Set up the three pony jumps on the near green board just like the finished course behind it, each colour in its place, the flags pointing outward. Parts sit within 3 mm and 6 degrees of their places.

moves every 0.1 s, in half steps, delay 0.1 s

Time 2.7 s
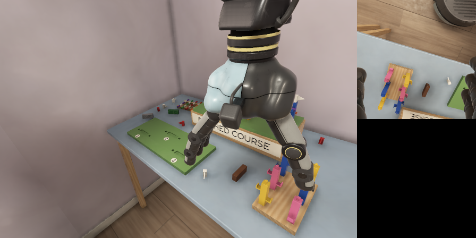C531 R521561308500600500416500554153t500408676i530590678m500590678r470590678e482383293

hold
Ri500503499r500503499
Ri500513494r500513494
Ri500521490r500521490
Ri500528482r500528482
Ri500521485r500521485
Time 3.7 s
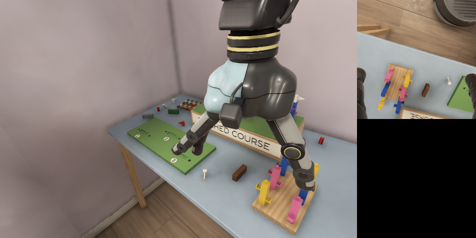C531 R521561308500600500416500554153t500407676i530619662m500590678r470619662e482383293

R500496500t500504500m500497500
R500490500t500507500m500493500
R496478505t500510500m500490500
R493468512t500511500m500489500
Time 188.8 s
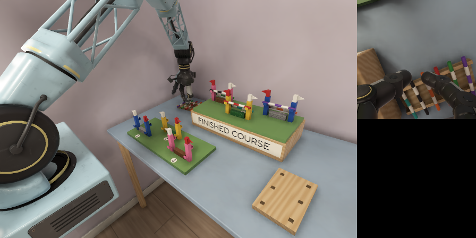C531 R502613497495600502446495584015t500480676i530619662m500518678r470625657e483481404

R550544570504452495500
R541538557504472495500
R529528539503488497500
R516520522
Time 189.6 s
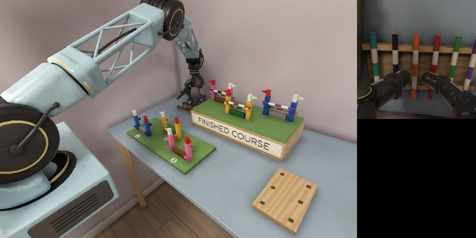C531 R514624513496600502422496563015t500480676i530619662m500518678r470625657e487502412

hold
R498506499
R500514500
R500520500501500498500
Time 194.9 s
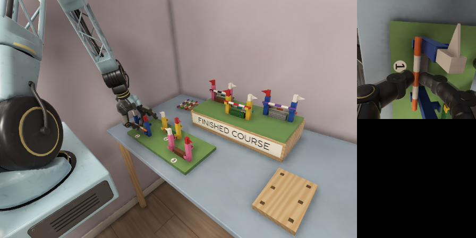C531 R434620449513598513572482567005t500485675i530594677m500512678r470594676e414445398

R503502503
R502504501
R500508500498500499500
R501508498
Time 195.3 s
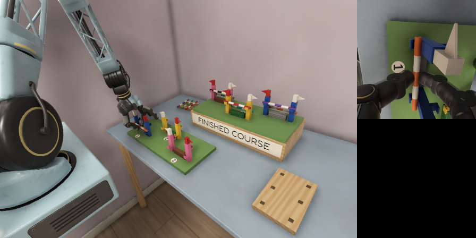C531 R435621450513598512572482567005t500485675i530594677m500512678r470594676e414446399

R500508500
R500508500
R500508500
hold
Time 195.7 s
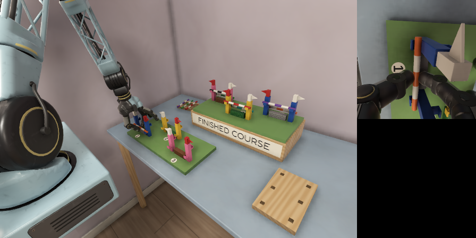C531 R435623450513598512572482567005t500485675i530594677m500512678r470594676e414447400

hold
Rm500487494
Rt500504499m500493498
R500502500t500499500m500499500
Rm500501500
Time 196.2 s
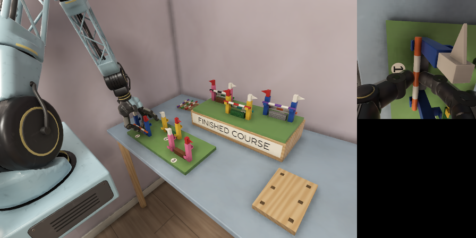C531 R435623450513598512572482567007t500484676i530594677m500513678r470594676e414447400

Rt500499500
R501498498t500499500m500501500
R501492498t500498500i500502499m500502500r500502499
R501478498t500495500m500504500
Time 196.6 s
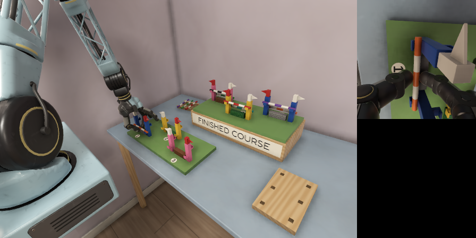C531 R435622450513598512572482567009t500482676i530594677m500515678r470594676e414447400

R503468503
R514466517500496500500t500497500i500513493m500503500r500512494
R528472536500492500500t500501500i500519489m500501500r500516491
R543486560499480502500i500520488r500521488e556508507
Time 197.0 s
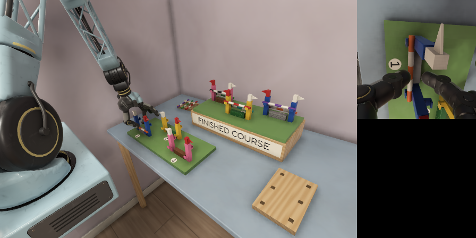C531 R438616454513598513570482569017t500479676i530605671m500518678r470604671e418443396

R554498576497466503500t500501500i500517488r500515491e567522523
R559504580497456503500i500512491r500511492e574530526
R557506575497450503500r500508494e577534525
R556506571497446503500i500504496e575538522
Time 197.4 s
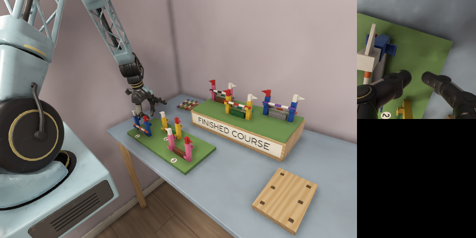C531 R449616470507599512546486588015t500480676i530623658m500518678r470620661e433449401

R560506578495440502500e584544524
R563506585495436502500i500501499r500502498e596554525
R568508589495432502500i500505496e601564524
R574510596493428501500i500505496e599580528
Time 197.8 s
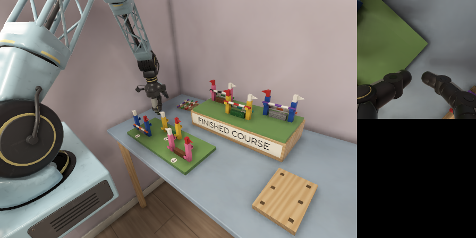C531 R462618488501600509500491600015t500480676i530622660m500518678r470624657e452461407

R575510603494424499500e590592533
R572510599494426499500e572596534
R569510591495430498500
R564510587497438497500
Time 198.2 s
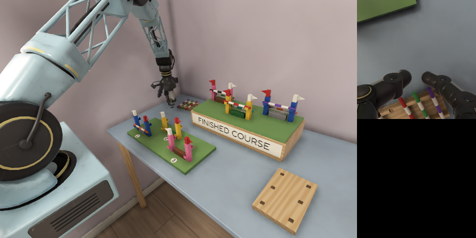C531 R478619509498600502447497585015t500480676i530624658m500518678r470624657e468482415

R560510583499448497500
R553510578500460496500
R548510569500474496500
R539510556501486498500
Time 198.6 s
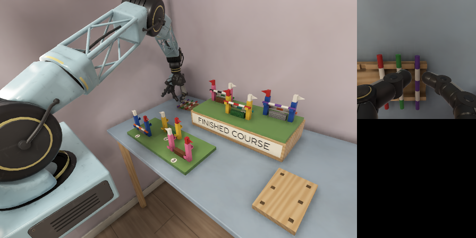C531 R490622526499600499423500564015t500480676i530623658m500518678r470624657e472504423

R523512532
R510512513
hold
hold
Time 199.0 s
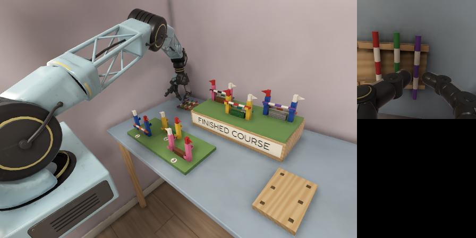C531 R493624530499600500422499563015t500480676i530623658m500518678r470624657e471511425

R500500500501500498500
hold
R500502500
R500508500
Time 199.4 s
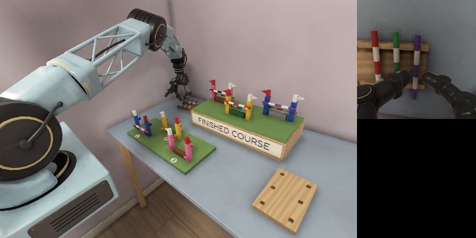C531 R493624530500600500422500563015t500480676i530623658m500518678r470624657e471511425

R499514502
R499522502
R500524500
R500522500
